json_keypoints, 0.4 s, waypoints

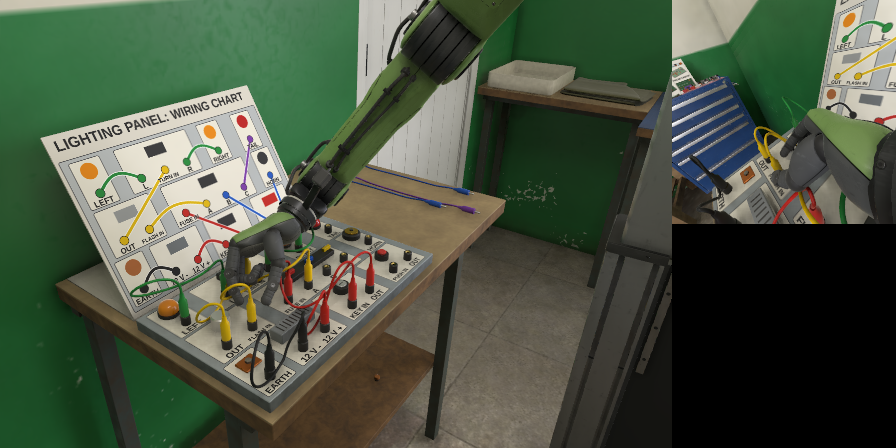R 244 -545 885, 65 44 -62, 56 -83 0, 12, tips 15 27 125, 15 65 126, 6 43 75, -10 40 66. Camera 700 -112 1332, -75 -47 -47, -54 84 1
{"arm": {"points": [166.2, -598.1, 960.0, 235.0, -532.1, 885.3, 253.1, -558.9, 885.3], "thumb": [14.8, 26.9, 124.6], "index": [15.4, 65.4, 125.7], "middle": [6.0, 43.1, 74.6], "ring": [-10.2, 40.1, 66.1]}}

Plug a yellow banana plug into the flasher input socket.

{"arm": {"points": [139.8, -627.4, 1001.3, 199.6, -555.2, 924.7, 221.3, -579.0, 926.0], "thumb": [14.8, 27.7, 124.6], "index": [15.3, 65.2, 125.6], "middle": [5.7, 43.1, 73.8], "ring": [-10.1, 40.0, 64.9]}}
